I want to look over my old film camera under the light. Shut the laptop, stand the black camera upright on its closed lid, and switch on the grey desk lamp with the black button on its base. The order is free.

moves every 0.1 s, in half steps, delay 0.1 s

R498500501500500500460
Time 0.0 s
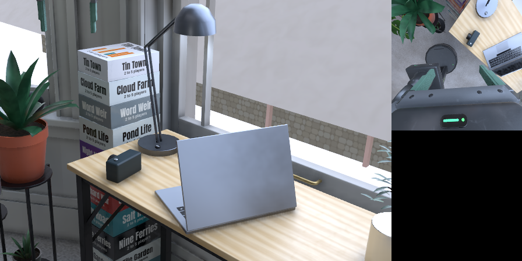C523 R424572575500600500600500504110e354496517

R506512508502500499460
R517532520503498498460
R528554531504496499500
R537570540506496498460
R541578545508496497460
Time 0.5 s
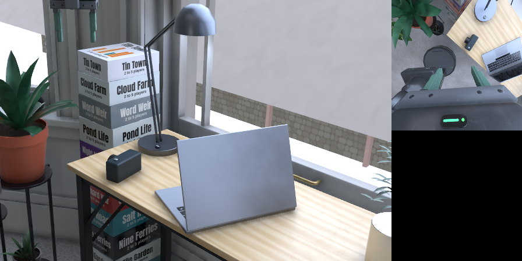C523 R429581580501600503600499506063e358496522

R542580546509496496460
R542580546509496496469
R539580546509496496500
R539580546508496494500
R542580546508496494500
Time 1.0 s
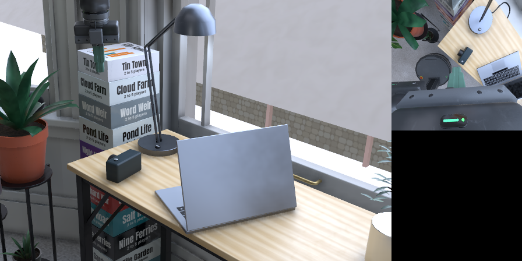C523 R440604593503599510599496510000e372500537

R542580546509496496500
R542580546508494497500
R542578546508494497500
R542578546509496496500
R543578548509496496500
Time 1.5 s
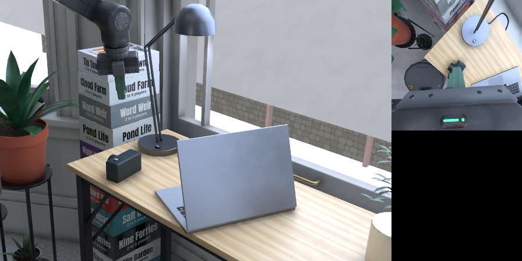C523 R453627606505598517599492514000e388509554

R544576549509496496500
R546574548509496496500
R549572549509496496500
R551568549508496494500
R553564548508496494500
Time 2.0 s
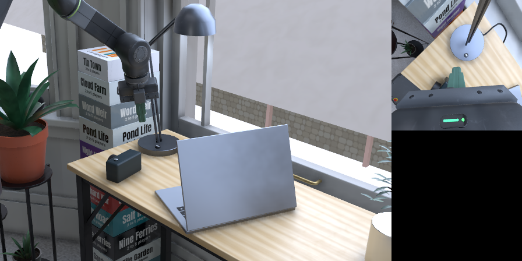C523 R466649620508597525598488517000e404524569

R547550540508496497500
R540534530506496498500
R524518519
hold
hold
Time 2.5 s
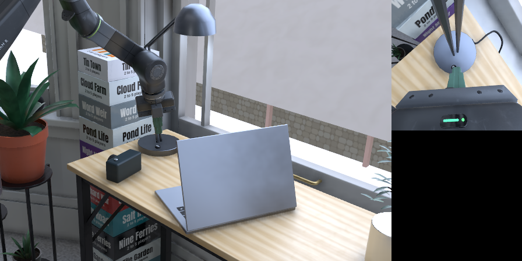C523 R476660629509595529597485520000e413538577

hold
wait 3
R498496497
hold
hold
R499500498
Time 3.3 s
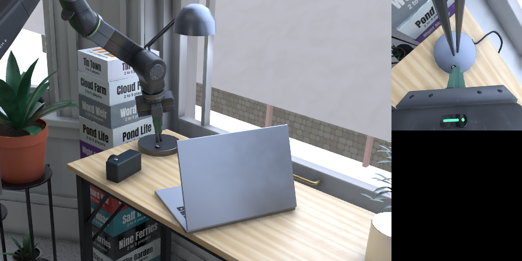C523 R476659628509595529597485519000e413538576

R500518503
R499536506
R498542504
R498536501
R499530498
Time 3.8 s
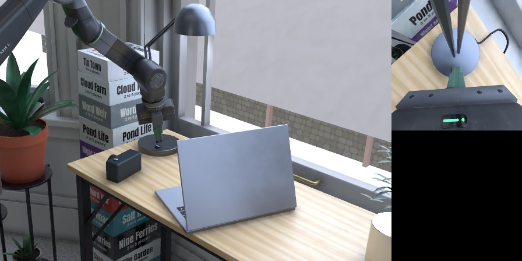C523 R476667630509595529597485520000e415543579

R499524498
R499512498
R499500498
R499480498
R498460497
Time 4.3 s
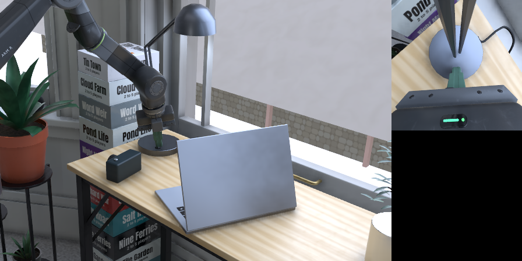C523 R476671630509595529597485520000e417546581

R498444494
R497440492
R497460492
hold
hold
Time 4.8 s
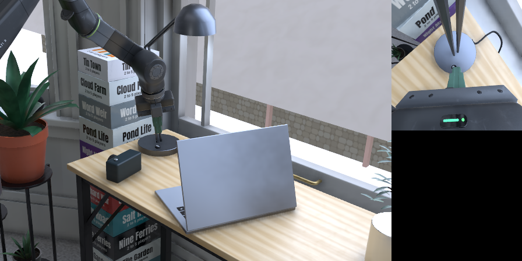C523 R476659628509595529597485519000e413538577

hold
R496492471500506500500
R495484439497514502500
R501472414496518505500
R510462403496520505500
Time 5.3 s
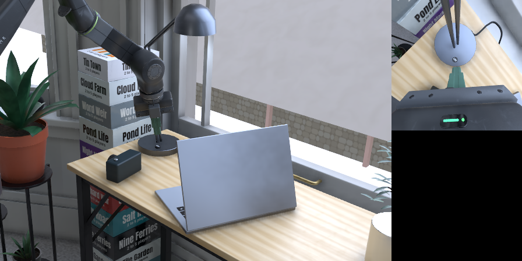C523 R475657620510596527598487513000e413535573

R517456398494522505500
R523452401492522506500
R533448406492524506500
R537446408494524505500
R539446411495522506500
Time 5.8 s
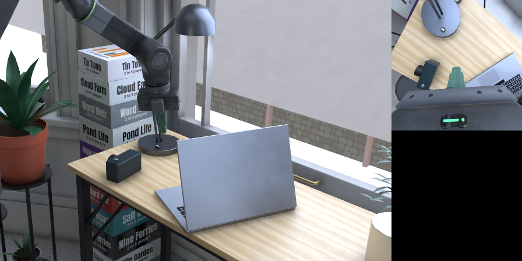C523 R483644593510598520599492492000e413524558

R546446414495522506500
R550448416494522505500
R551446418494522505500
R552448419492524506500
R555450420492524506500
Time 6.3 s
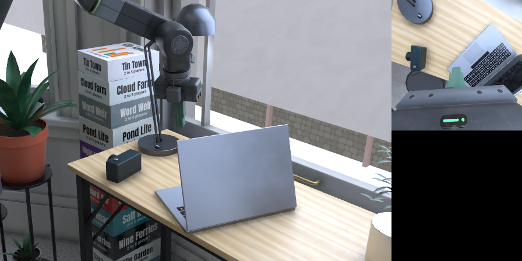C523 R496629569508599513596496471000e415520545

R560454423494522505500
R566456424494522505500
R570464426494522505500
R572472429494522505500
R571488438494520505500
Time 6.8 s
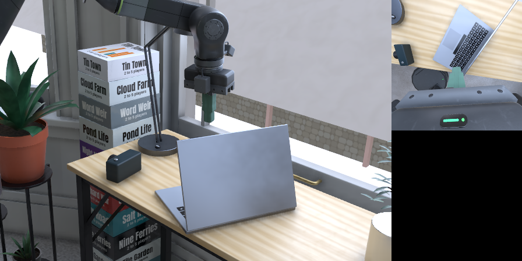C523 R515618548504600506587499451000e424525537

R566508451495518504500
R557528470497516502500
R545542484497516502500
R529548496497514502500
R518544504497510502500
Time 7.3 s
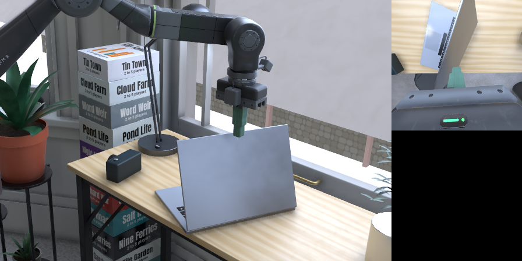C523 R531624538500600501578500437000e439541534

R508524504
hold
R497498500
hold
hold
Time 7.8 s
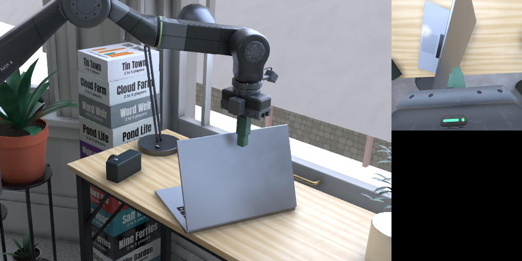C523 R533629539500600500576500435000e443547535

hold
R498498501
R498498504
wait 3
R489506516
R483512530
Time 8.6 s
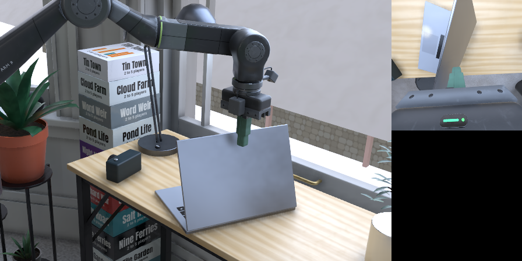C523 R532629539500600500576500435000e443547536

R482512533
R484512532
R480520540500502500500
R474528552
R470534554
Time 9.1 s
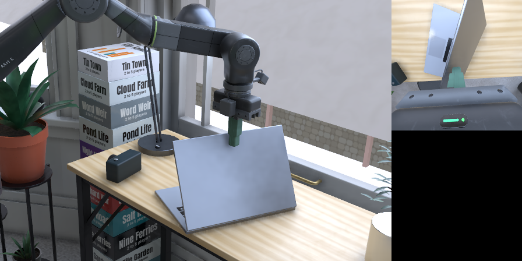C523 R528634550500600500575500434000e440545540

R470538554
R472544550
R476550548
R478556541
R480558537
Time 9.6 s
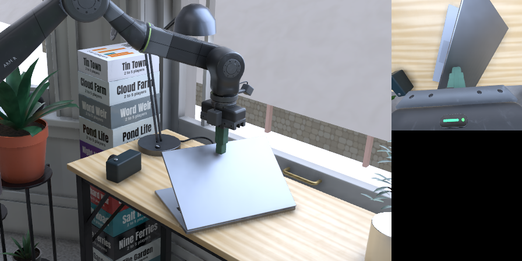C523 R521647564500600500575500434000e438547549

R481560531
R485558526
R489552518
R491546512
R494536509
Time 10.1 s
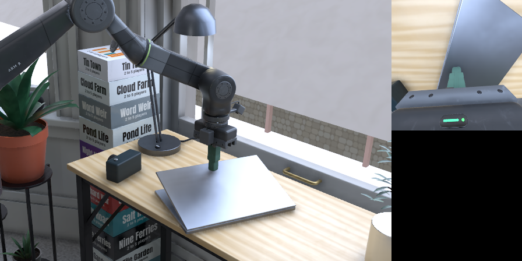C523 R517663571500600500575500434000e440553555

R496530505
R497524502
R497520502
R497520500
R497518500
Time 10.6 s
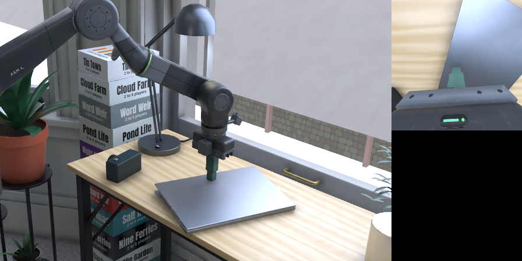C523 R516671573500600500575500434000e442558556

R497516500
R498516501
R498510501
hold
hold
R491486502500498500540
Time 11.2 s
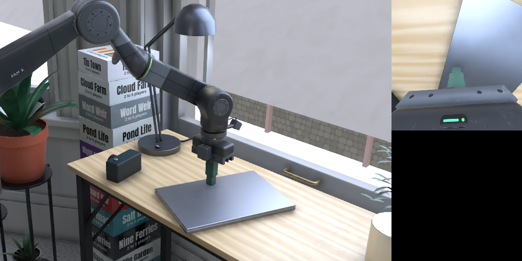C523 R516674573500600500575500434000e443561557

R479462505500498500540
R457442512500496500540
R436440515500494500540
R423448520500494500540
R415458523500494500540
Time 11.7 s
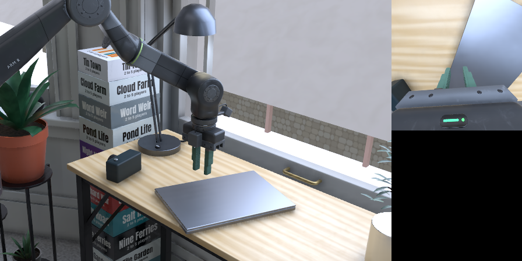C523 R508664575500600500577500437040e436549557

R409466525500494500540
R408470523500494500531
R408478523500494500500
R406484525501492502500
R405490526500492503500
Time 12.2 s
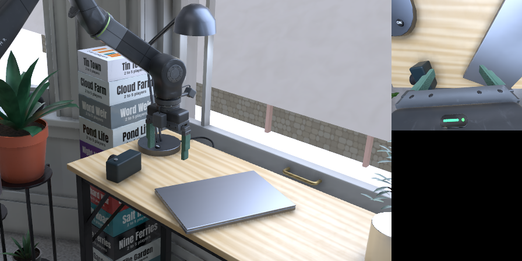C523 R483655582501600500581499441110e420531560

R403496524498494501500
R408502523500494500500
R415506520500494500500
R432508516501496502500
R453506510501498502500
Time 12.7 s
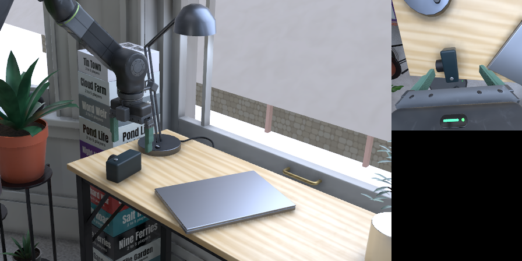C523 R458655589500600500584499446110e406523564

R476504505
hold
hold
hold
hold
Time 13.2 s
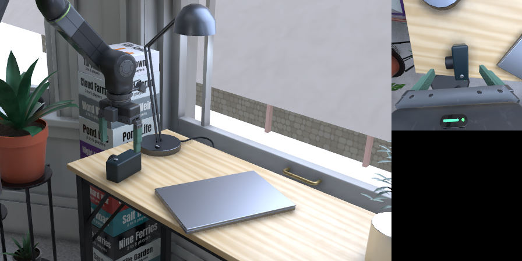C523 R452656590500600500585500447110e403522565

hold
R498498497
hold
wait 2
R499518498
R497538500
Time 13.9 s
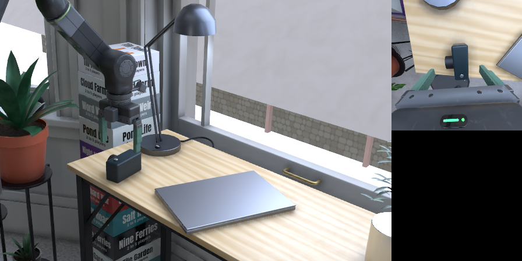C523 R452656590500600500585500447110e403522565

R498548501
R498548501
R500544500
R499540498
R499532498
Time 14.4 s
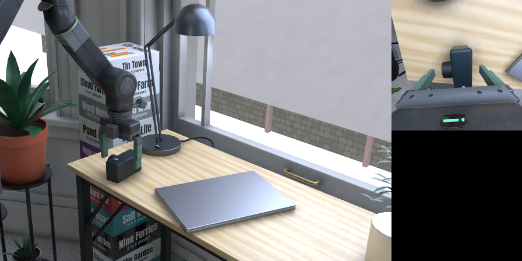C523 R452669590500600500585500447110e409530571

R499524498
R499512498
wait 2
R497498500500500500460
R497498500500500500460
R499498498500500500460
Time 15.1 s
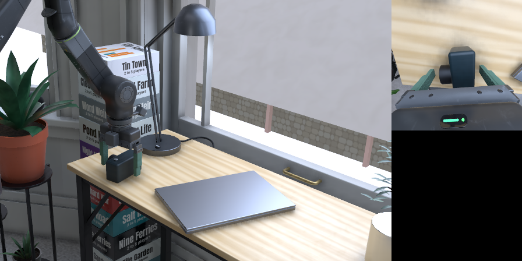C523 R451674590500600500585500447110e411534573

hold
hold
R499498498500500500460
R499498498500500500460
R499500498502500499460
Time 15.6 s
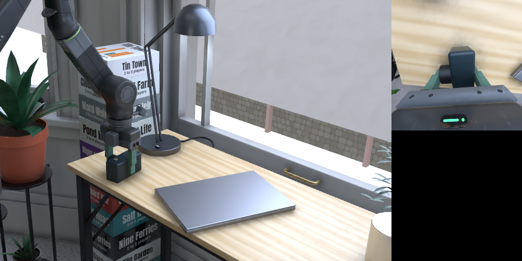C523 R452674590499600500585500447070e411534573

R497500500502500499460
R497498500500498500490
R499498498500500500490
R499500498500500500490
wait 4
R497482500
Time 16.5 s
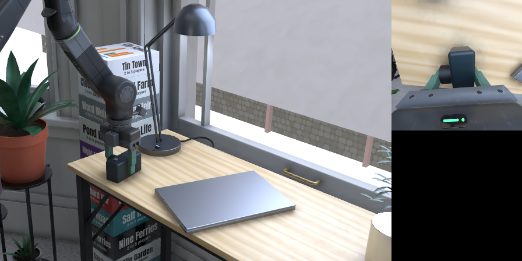C523 R452674590500600500585500448070e411534573

R497462500
R500448500
R499446498
R499452498
R499464498
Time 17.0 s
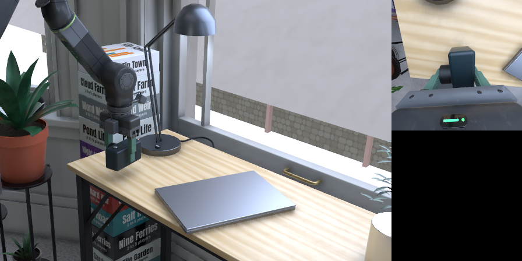C523 R452663591500600500585500448070e407527569

R499480498
hold
hold
R523494488
R548492474
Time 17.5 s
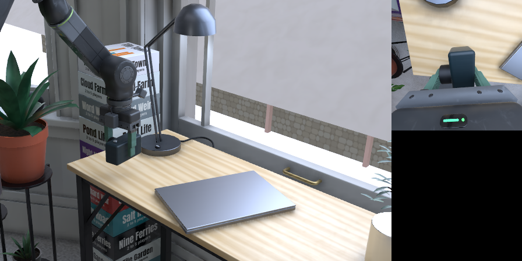C523 R452660590500600500585500448070e405525567

R571490465
R583488461
R589488456
R590488453
R591486455
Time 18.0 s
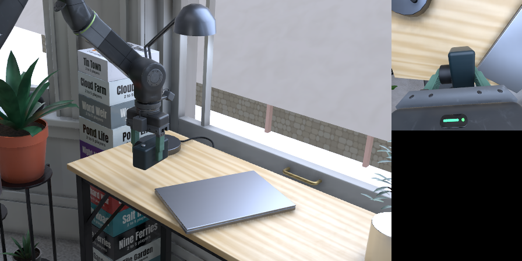C523 R474658580499600500585501448070e416529561

R589488456
R589490456
R589492456
R591494455
R591498455
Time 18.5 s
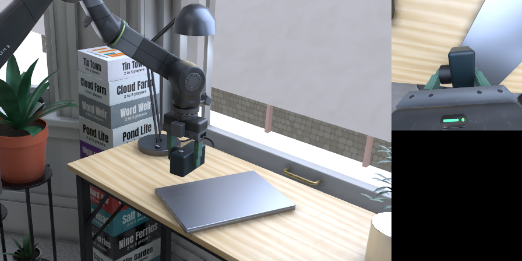C523 R500656568499600500585501448070e429537553

R588510457
R583522461
R569538466
R553548474
R529542486
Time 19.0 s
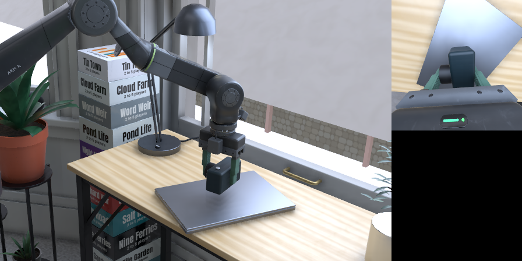C523 R523663557499600500585501448070e443554548

R509528496
R498518501
R497512500
R498504501
hold
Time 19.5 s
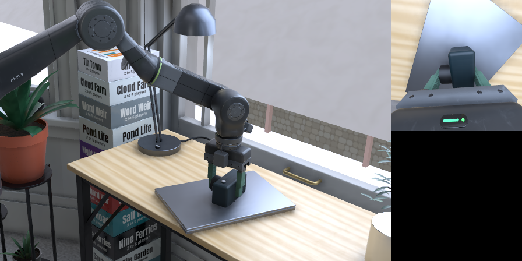C523 R525670556500600500585500448070e447562547

hold
R497506500500500500540
hold
hold
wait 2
R498496501
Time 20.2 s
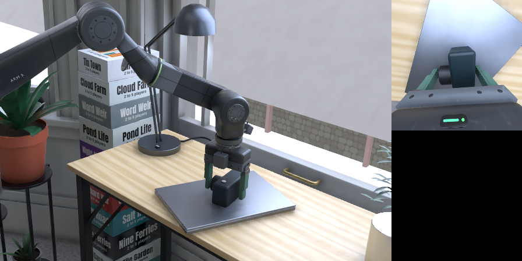C523 R525671556499600500585500448101e447562547

hold
hold
R497488500
R497468500
R499448498
